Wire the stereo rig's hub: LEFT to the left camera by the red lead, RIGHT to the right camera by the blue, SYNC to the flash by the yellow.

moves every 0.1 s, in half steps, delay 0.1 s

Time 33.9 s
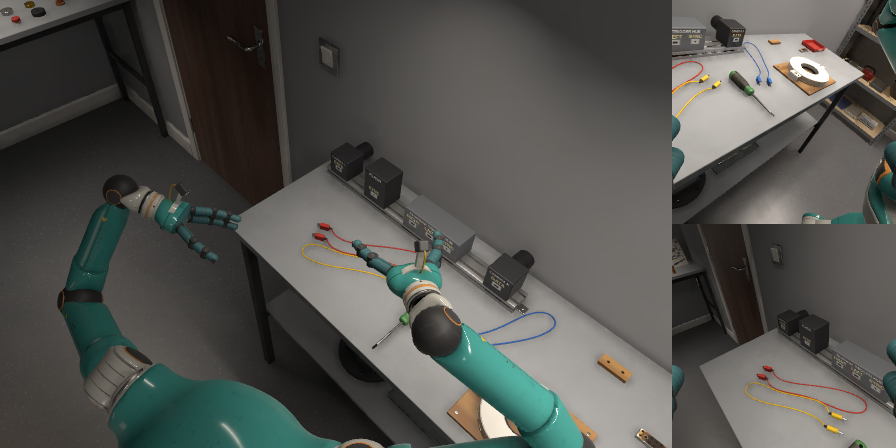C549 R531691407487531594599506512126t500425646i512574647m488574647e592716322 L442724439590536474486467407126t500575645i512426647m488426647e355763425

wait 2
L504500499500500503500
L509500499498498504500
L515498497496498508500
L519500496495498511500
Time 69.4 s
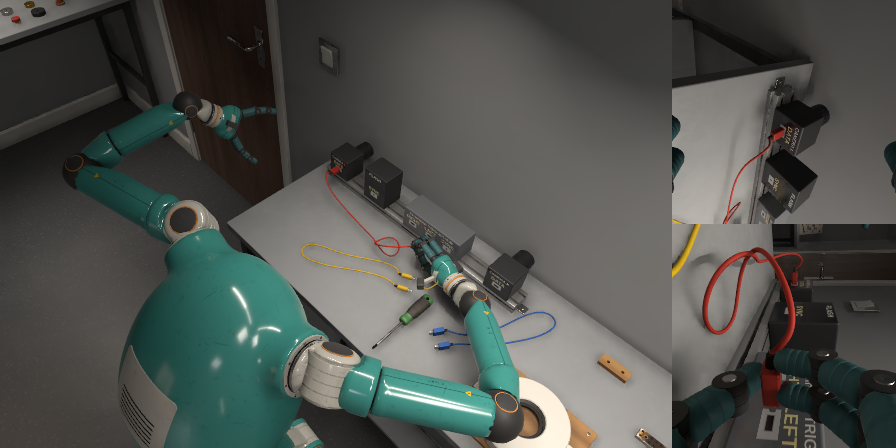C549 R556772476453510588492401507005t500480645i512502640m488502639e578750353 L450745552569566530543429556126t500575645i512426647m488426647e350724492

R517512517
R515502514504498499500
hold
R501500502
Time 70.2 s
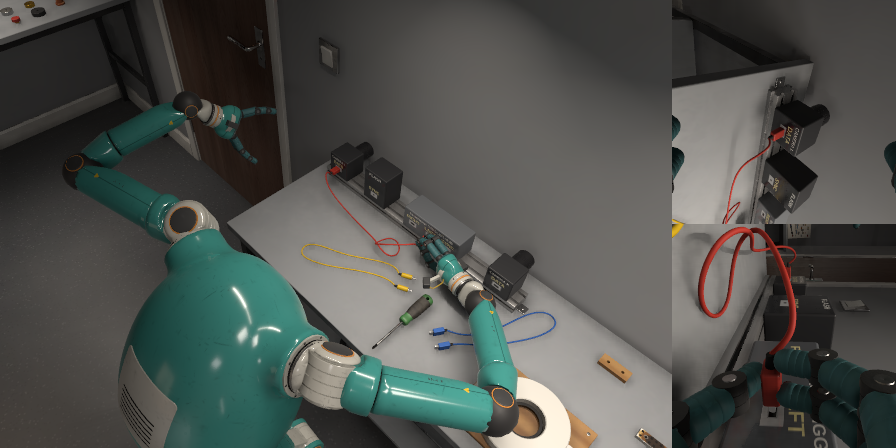C549 R559774479451504587493400501005t500480645i512502640m488502639e578753356 L450745552569566530543429556126t500575645i512426647m488426647e350724492

R505502504
R504500505
R505500506
R513500508
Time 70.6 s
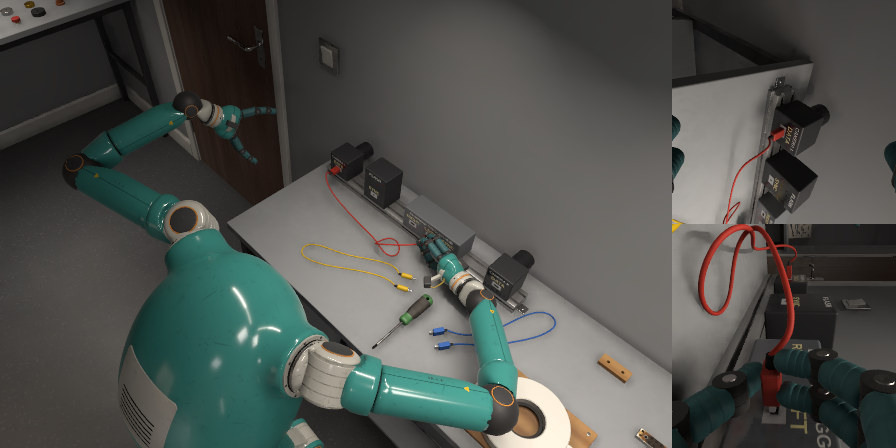C549 R560774480451504587494400502005t500480645i512502640m488502639e578753357 L450745552569566530543429556126t500575645i512426647m488426647e350724492

R520500510
R524502512
R528502515499502498500
R524500512
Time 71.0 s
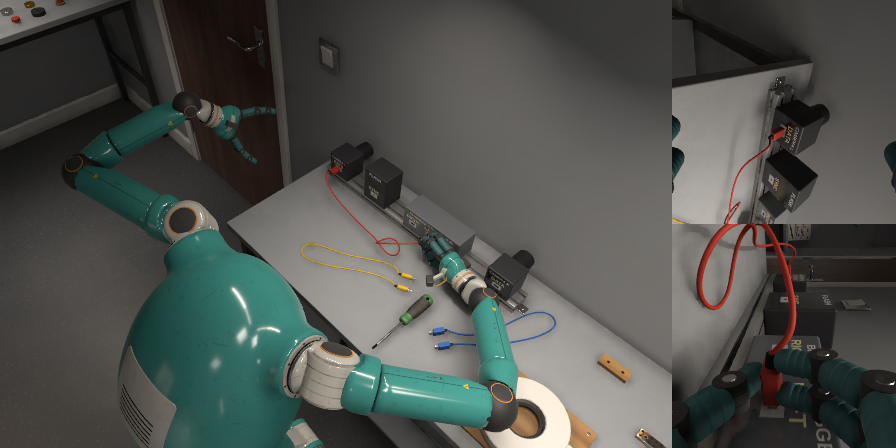C549 R562774481450504586494400501005t500480645i512502640m488502639e579753360 L449745551569566530543429556126t500575645i512426647m488426647e350724492

hold
hold
hold
R508502501
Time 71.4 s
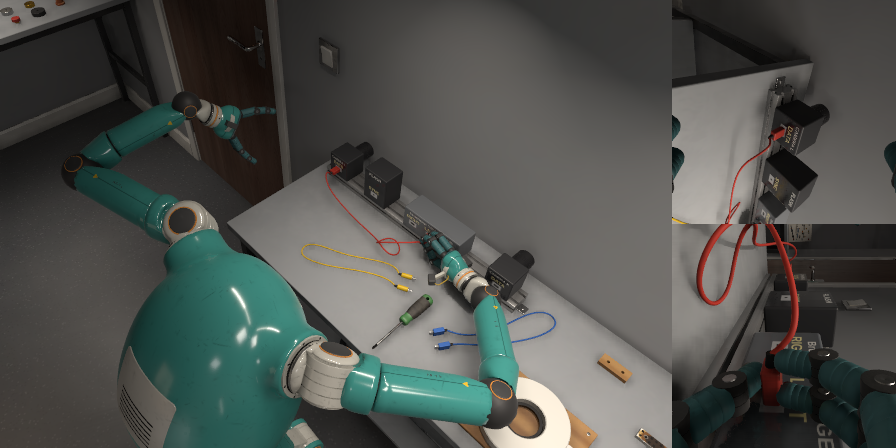C549 R562774481449505586494400502005t500480645i512502640m488502639e579753360 L449745551569566530543429556126t500575645i512426647m488426647e350724492

R498502497
R496502498
R496502498
hold
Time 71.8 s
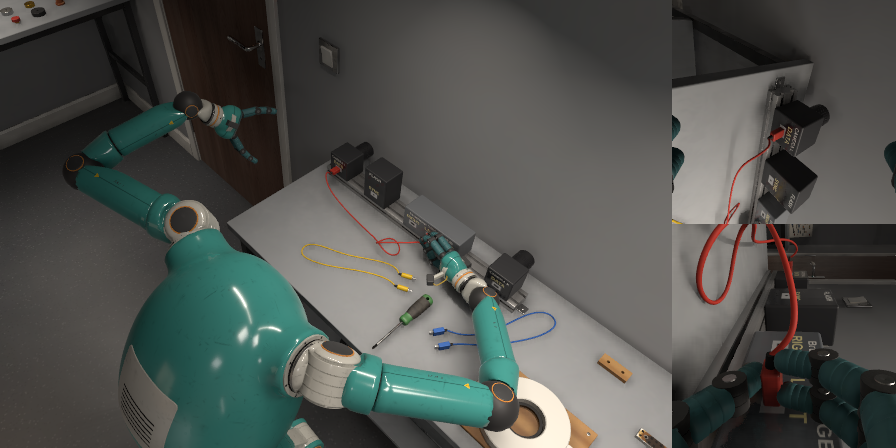C549 R562774481451505587493400502005t500480645i512502640m488503639e579753359 L450745552569566530543429556126t500575645i512426647m488426647e350724492

hold
Rt500502499i500518507m500518508
R498502497t500489500i500528507m500529508
R501502492t500487500i500533507m500534508
R506500488t500487501i500527504m500520503
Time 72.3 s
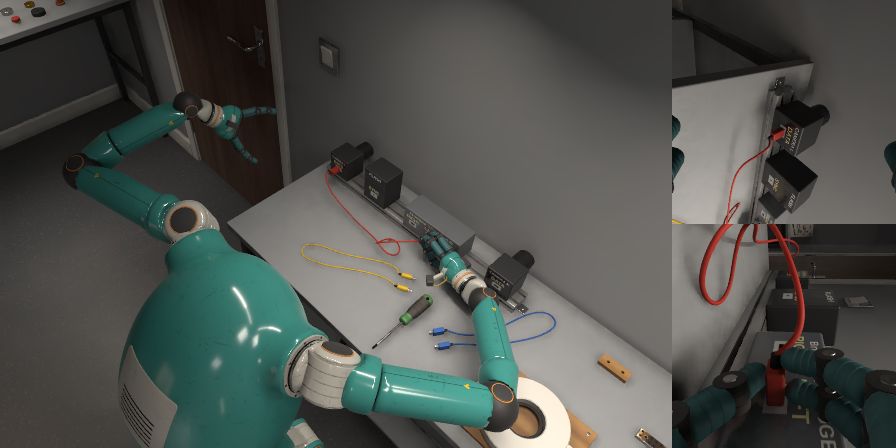C549 R561774480451505587493400502025t500477645i512518646m488520646e579753358 L450745552569566530543429556126t500575645i512426647m488426647e350724492

R514500475t500496500i500507500m500504500
R518494467t500501500i500496499m500496499
R516474461506492491500t500503500m500495499
R510454459512482479500
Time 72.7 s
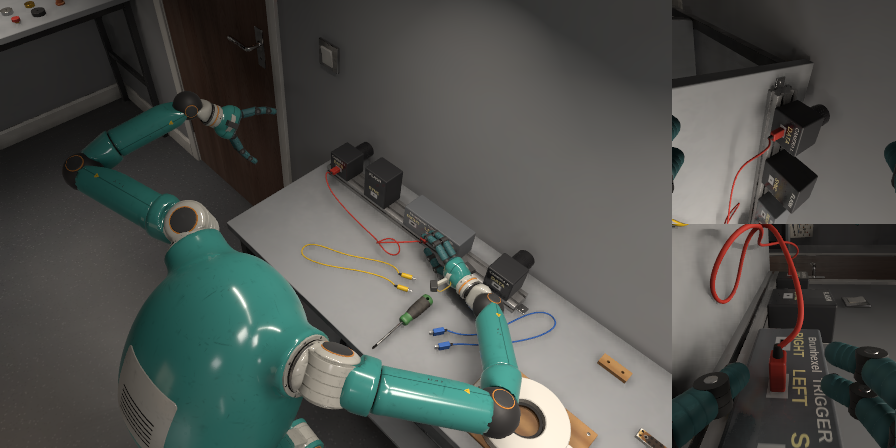C549 R564773475450505587493400502044t500470645i512531647m488530647e578751353 L450745552569566530543429556126t500575645i512426647m488426647e350724492

R506454456516478474500m500498500
R503468456516478474500
R501480457516478474500i500499500
R498488457516478474500
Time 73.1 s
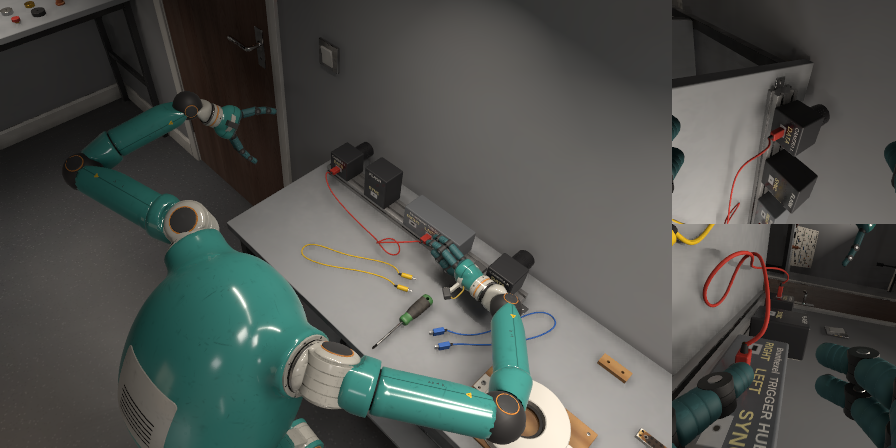C549 R565765465439506579474404488039t500472645i512528646m488528647e578745349 L450745552569566530543429556126t500575645i512426647m488426647e350724492

R496494456516478474500
R496498456516478474500
R496500456516476474500
R497502455516476474500
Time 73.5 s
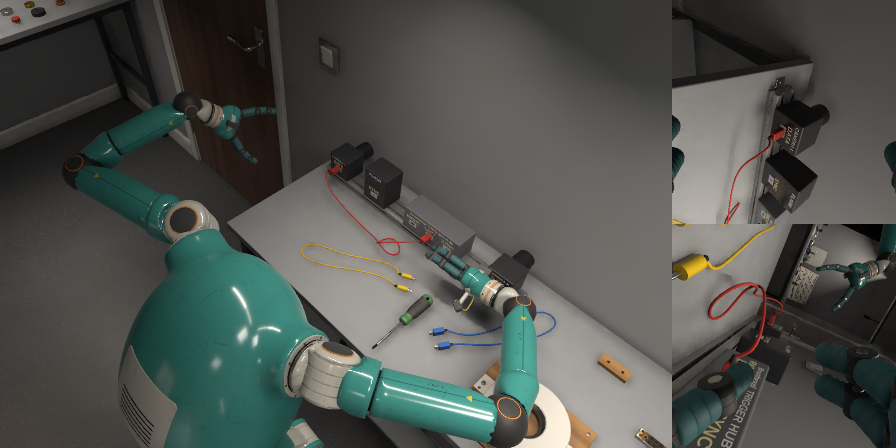C549 R564764455428511569459413471039t500472645i512528646m488527647e578744347 L450745552569566530543429556126t500575645i512426647m488426647e350724492

R497502458517478475500
R496502456516478474500
R497504458514478475500
R498504460514478475500
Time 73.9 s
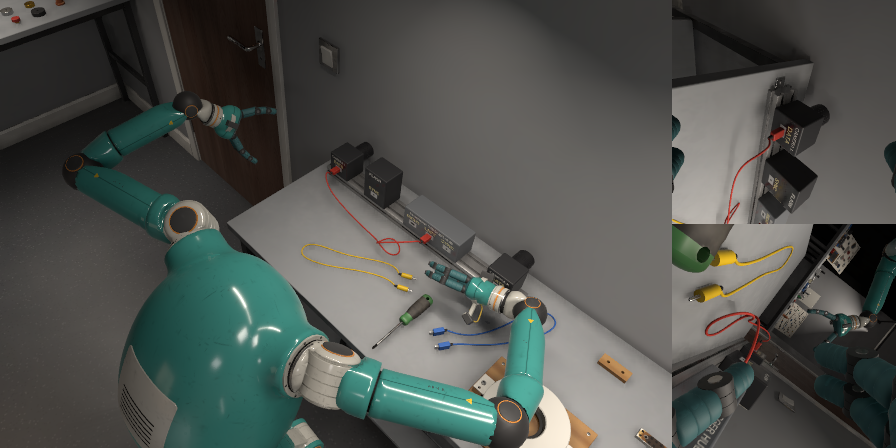C549 R563765445420518558450427453039t500472645i512528646m488527647e578742345 L450745552569566530543429556126t500575645i512426647m488426647e350724492

R500504463516478474500
R502504462516478474500
R503504463516478474500
R504504465516478474500
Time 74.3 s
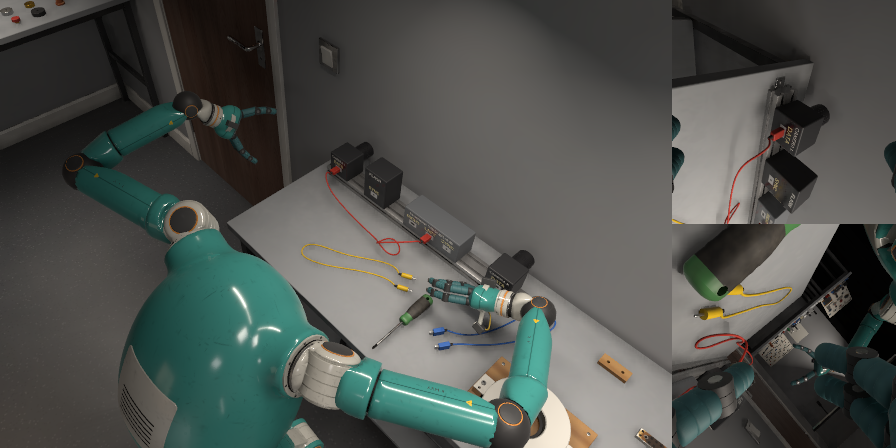C549 R563766437416527547446444437039t500472645i512528646m488527647e577740344 L450745552569566530543429556126t500575645i512426647m488426647e350724492

R505504466514478475500
R507504468514478475500
R508504470516478474500
R508504470516478474500
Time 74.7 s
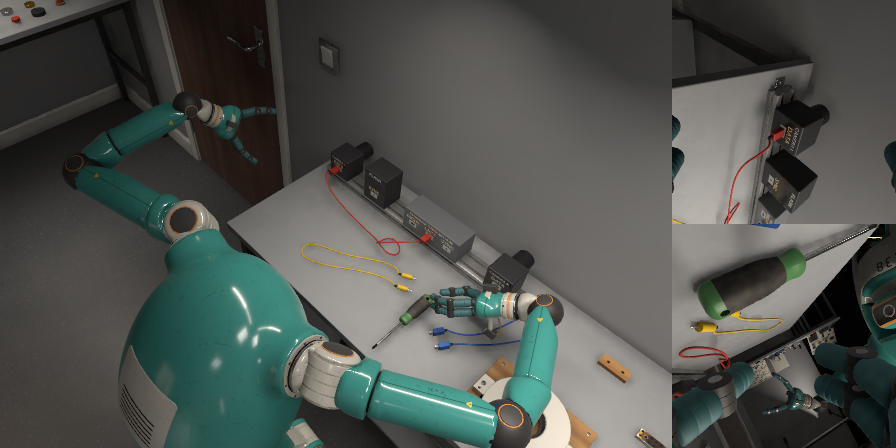C549 R565767429416539537449463423039t500472645i512528646m488527647e577738343 L450745552569566530543429556126t500575645i512426647m488426647e350724492

R508504470516478474500
R508504470516478474500e497480492
R509506469514478475500
R511506470514480475500
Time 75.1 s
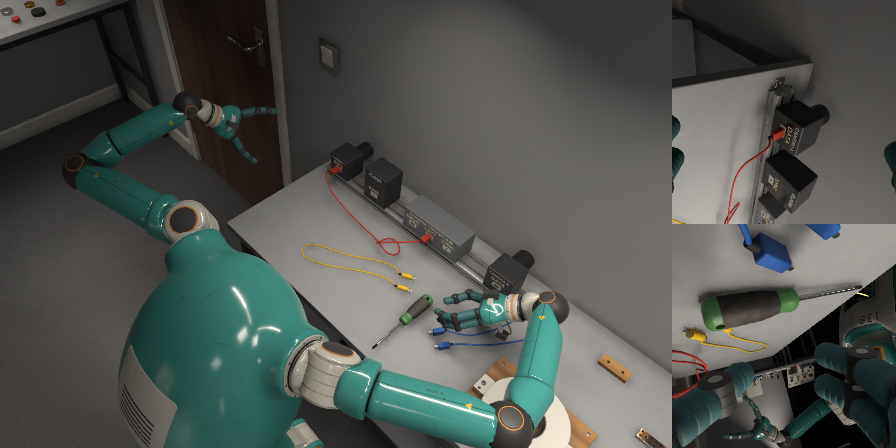C549 R567768422419551529457483411039t500472645i512528646m488527647e576734340 L450745552569566530543429556126t500575645i512426647m488426647e350723492

R509508471516480474500
R509502471516478474500
R508504470516478474500
R508506470516478474500
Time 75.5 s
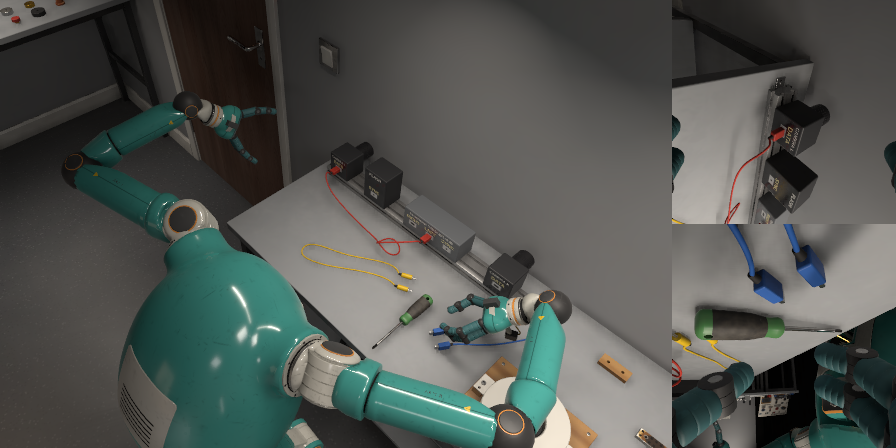C549 R569770416426563524470501405039t500472645i512528646m488527647e575731336 L450745552569566530543429556126t500575645i512426647m488426647e350723492

R508506470516478474500
R509506471516478474500
R509508471516480474500
R507510473516480474500
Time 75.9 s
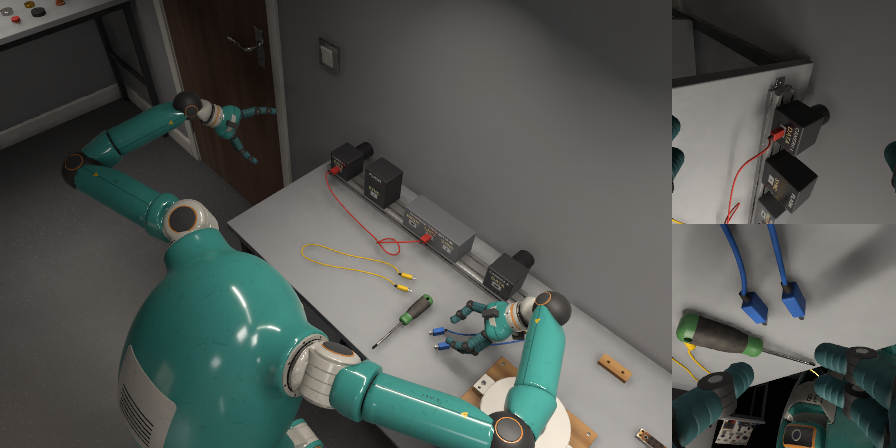C549 R571772409436574521488517402039t500472645i512528646m488527647e572726331 L450745552569566530543429556126t500575645i512426647m488426647e350723492

R507512473514478475500
R507514475514478475500
R505520479516478474500
R503522483514480475500
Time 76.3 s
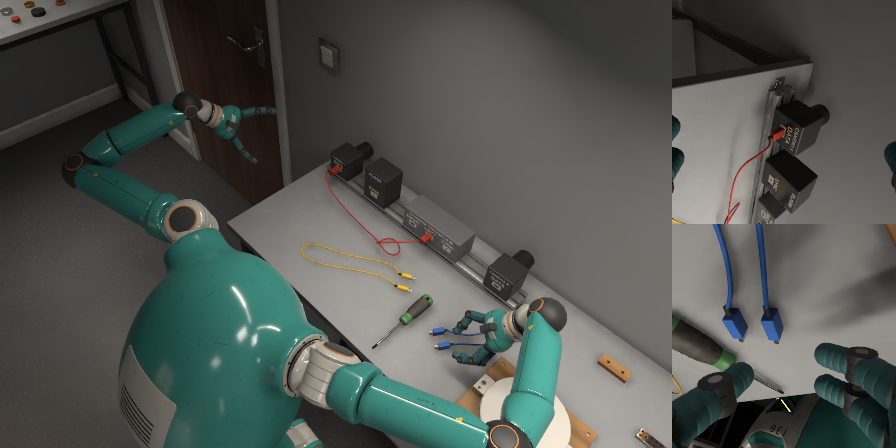C549 R573775404448583521508529405039t500472645i512528646m488527647e568721325 L450745552569566530543429556126t500575645i512426647m488426647e350723492

R502514489508488484500
hold
hold
hold
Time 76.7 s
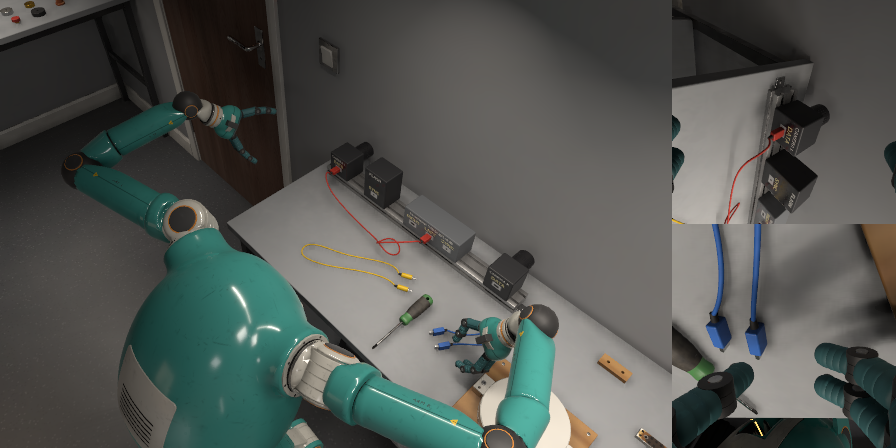C549 R573778402454586522518533407039t500472645i512528646m488527647e566718323 L450745552569566530543429556126t500575645i512426647m488426647e350723492

Rt500488500i500492502m500491502
Ri500483495m500483495
Ri500482495m500482495
Ri500483494m500482494
Ri500486495m500485494
